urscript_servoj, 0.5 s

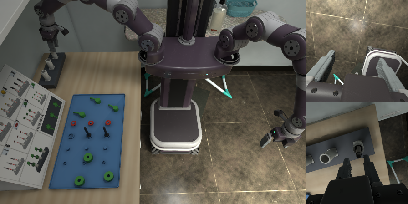R joints 103 41 12 68 2 47 -11, -47 -726 913, -2 -18 -98, -100 6 0, 30. L joints 26 41 26 83 1 30 -27, 450 371 777, 0 0 -100, 0 -100 0, 94. Torso joints 639. Base. Camera 839 -182 1633, -59 0 -81, -1 100 1
servoj([1.7900, 0.7170, 0.2141, 1.1948, 0.0417, 0.8274, -0.1843]) # right
rq_move(173) # right
servoj([0.4548, 0.7069, 0.4463, 1.4573, 0.0126, 0.5307, -0.4657]) # left
rq_move(0) # left
set_torso([0.639])
set_base([0.000, 0.000, 0.0000])

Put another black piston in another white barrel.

servoj([1.5742, 0.3497, 0.3620, 1.6748, -0.0135, 0.5700, 0.0762]) # right
rq_move(171) # right
servoj([0.4540, 0.6931, 0.4885, 1.4269, 0.0124, 0.5325, -0.4647]) # left
set_torso([0.642])
set_base([0.000, 0.000, 0.0005])
